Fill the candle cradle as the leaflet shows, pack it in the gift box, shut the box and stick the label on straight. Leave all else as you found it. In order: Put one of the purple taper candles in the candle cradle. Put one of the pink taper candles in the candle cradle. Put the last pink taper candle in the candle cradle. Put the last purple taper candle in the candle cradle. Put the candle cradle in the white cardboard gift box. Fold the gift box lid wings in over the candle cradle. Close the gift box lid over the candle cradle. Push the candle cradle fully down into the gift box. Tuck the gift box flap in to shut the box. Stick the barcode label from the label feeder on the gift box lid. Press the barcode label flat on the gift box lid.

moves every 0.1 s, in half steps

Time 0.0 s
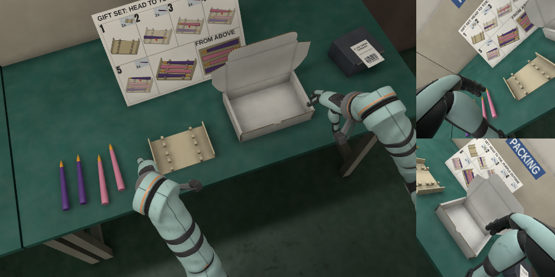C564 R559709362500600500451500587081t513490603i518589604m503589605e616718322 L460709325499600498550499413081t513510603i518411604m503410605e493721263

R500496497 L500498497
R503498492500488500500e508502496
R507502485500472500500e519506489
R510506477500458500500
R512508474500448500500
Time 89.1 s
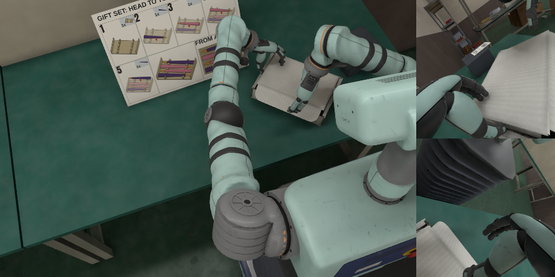C564 R551734392490595528453520414060t513503605i517575605m503576605e630714389 L536745428515598484407508464053t515489605i518424605m503421607e500701359

L501502496t501500500
L499502494t501501500
L499500494t500503500m498503500
L499498494t500504500m499503499
L499498494t500505500
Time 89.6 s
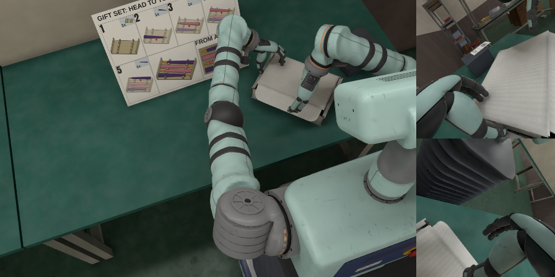C564 R551734392490595528453520414060t513503605i517575605m503576605e630714389 L536744428513598483407506463057t515492605i518424605m502422607e499701359

R520500500499498502500 Lt499504500m500504499
R550502503496496505500 Lt498504500m501505499
R575502507494494508500 Lm501505499
R588502510491492508500e578506467 L499498494m501505499
R590500508491492508500e575502465 Lm501504499
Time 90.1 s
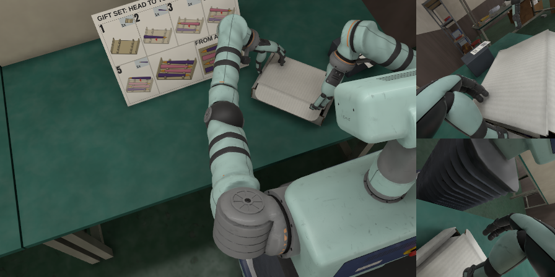C564 R569735394482596522456512411060t513503605i517575605m503576605e644715384 L536744428513598483407506463059t513497605i518424605m502425605e499701358

R585502507491492508500e571498464
R580510508492492507500e562498462
R575522510492492507500e552502459 Lm501501500
R551542509492492507500e525518464
R518560509494494505500
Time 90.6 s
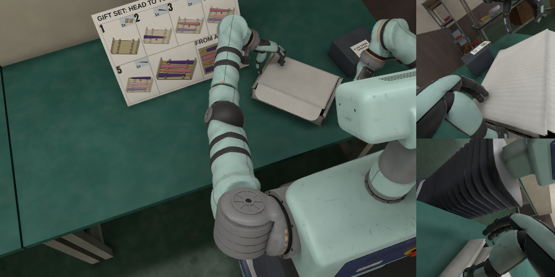C564 R587742397473595513462502407060t513503605i517575605m503576605e660717373 L536744428513598483407506463059t513497605i518424605m503426605e499701358

R497564508495496504500 Lm501500500
R490560507498496503500
R491548505
R493532502 Lm500500501
R496520499
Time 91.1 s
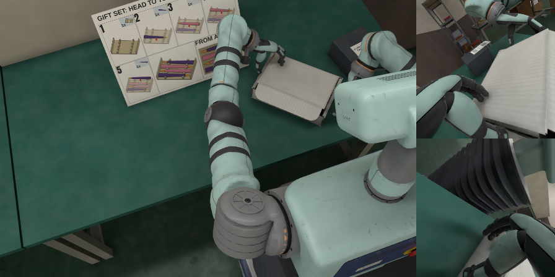C564 R585756399471595510464499407060t513503605i517575605m503576605e655725368 L536744428513598483407506463059t513497605i518424605m504426605e499701358

R497512498 Lm499499501
R497506498
hold
Lm500498500
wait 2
R496498499 L501498496
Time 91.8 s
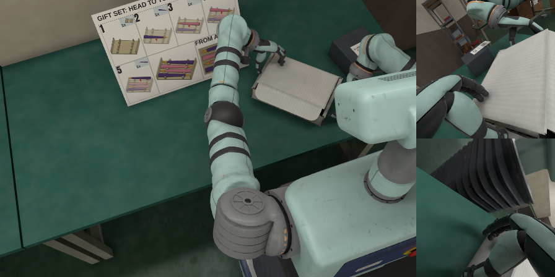C564 R584758399471595511464499407060t513503605i517575605m503576605e654726368 L536744428513598483407506463059t513497605i518424605m504425605e499701358

R490498503 L503498492m500498501
R489496504 L505498491
R492494501 L503498492
R492494501500496500500 L496500492499496502500
R491494505500490500500 L484500488499490502500
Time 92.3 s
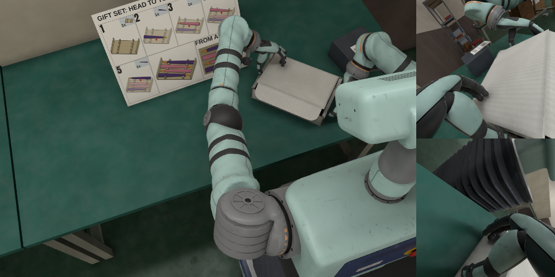C564 R582757400471595510466499406059t515504605i517575605m503576605e652726369 L536744427513598483408505461061t513497605i518424605m503422606e498703357

R487496510500484500500t497499499e476496522 L472500481500484500500
R482496514500480500500t496499499 L464500475500480500500m500502500
R479496514500474500500t495498499 L459500468500476500500m500503500e447546457
R476498515503472500500 L457502464500472500500m500504500e437540451
R476498515503470500500t494498500 L459502458497470500500e439536448
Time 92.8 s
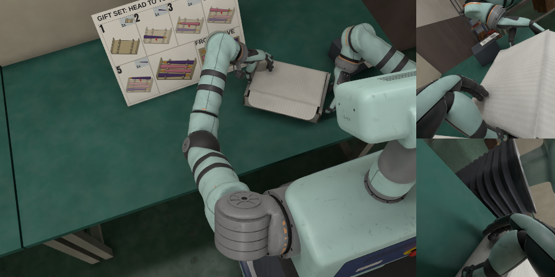C564 R577758404469595503488500401060t514503604i517575605m503576605e645723377 L526744420516598488419506441062t512498605i518424605m503423605e485716346

R476496515500470500500 L463500454497472500500m500504500
R476496515500470500500t495499500 L464498455497472500500t501499500
R476496512502470501500t494499500 L466496456497472500500t502499500
R474494510502470501500t494500500 L467498454498472499500
R471494511501470498500e459470534 L469500451498470499500t502498500
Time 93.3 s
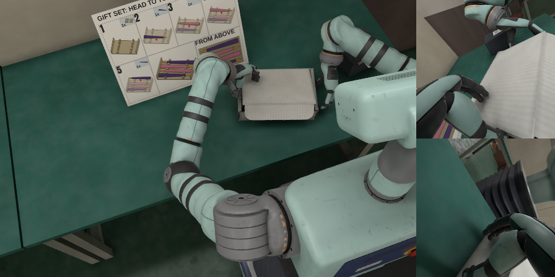C564 R571757408469595494516499401060t513502605i517575605m503576605e634717385 L517744408519598492439506421061t512498604i518424605m503425605e473725330

R473494509501472498500e459464534 L473500449500470500500t502498500
R472496506502472501500t495500499e458466528 L477502447500472500500t503498500
R475496503502474501500e459468524 L482500451497476500500t503498500m500501501
R478496503500478500500e464472520 L487498457497478500500
R483496502500482500500e469482514 L492498468498484499500m500500501
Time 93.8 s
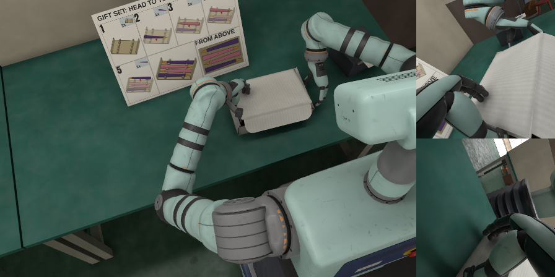C564 R564757409472595487538499408060t512503604i517575605m503576605e624708393 L512744397520598498459506409060t513497604i518424605m503425605e467730315

R487498500502488501500e477492507 L494500478498488499500
R500490500502494501500 L497498488
R518482503500500500500
R520462503501510498500
R512438501501522498500t502499500
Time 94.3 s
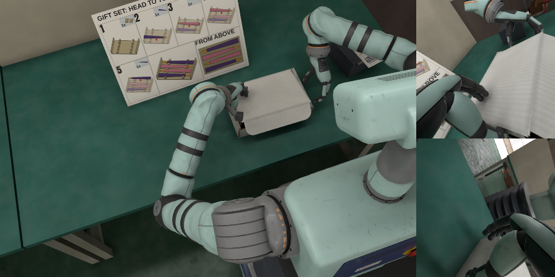C564 R566751410472595489537500407060t508503604i517575605m503576605e625704395 L511744395521598498462506408060t513496604i518424605m504423606e466731312

R506426499501530498500t504500501 Lm500502499
R502428497501532496500 Lt502500501
R499438492501532496500
R492448484500532497500 Lm500502500
R487462475500532497500 Lt501500500
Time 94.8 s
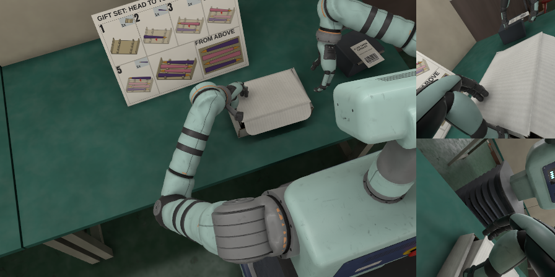C564 R565735409474596499507501400060t512503605i517575605m503576605e635696397 L511744395521598498462506408060t514497605i518424605m504424605e466731312

R480474467501532498500
R473484459501532498500 Lm499502500
R471490455500532497500
R470490454500532497500e502522491 Lt500499500
R469490456501532498500
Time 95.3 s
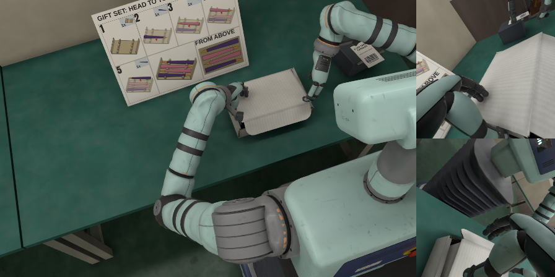C564 R558732398478597508476503403060t512503605i517575605m503576605e638699395 L512744395521598498462506408060t513497605i518424605m503424605e466731312

R471490462501530498500
R479492469501524498500 Lm500502501
R484496475501516498500
R488496483500510500500
R495496491500506500500 L500500497
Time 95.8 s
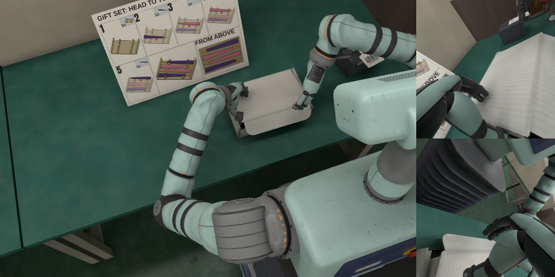C564 R553730392481597513459504409060t512503605i517575605m503576605e637701394 L512743395521598498462506408060t513497605i518424605m503424606e466731312

R498498496 Lm501502500
hold
hold
R499502504
R498506509 L501498498t499500500
R498506506 L499492502
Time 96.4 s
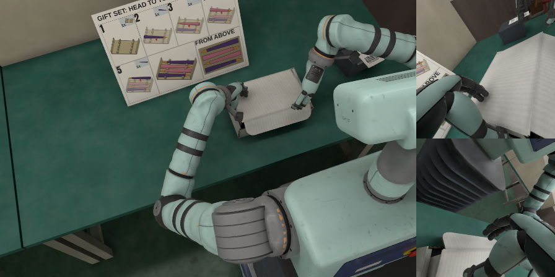C564 R552732393481597513459504409060t512503605i517575605m503576605e637702394 L511744395521598498462506408060t513497605i518424605m504424605e466731312

R499502502 L495486504m500502500
R500500500 L494480505
L494476508
L493470512m499499500
L492466517
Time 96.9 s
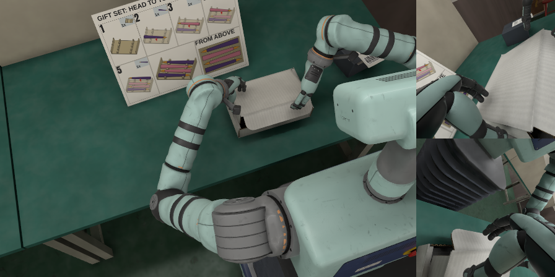C564 R552732393481597513459504409060t512503605i517575605m503576605e637702394 L510738397521598497462506408059t512497605i518424605m504426605e464728316

L491464521499510502500m500498500
L491466521498524503500e494468541
L494468518497530500500e498468542
L496470515497532500500
L496474515498534503500t501500500
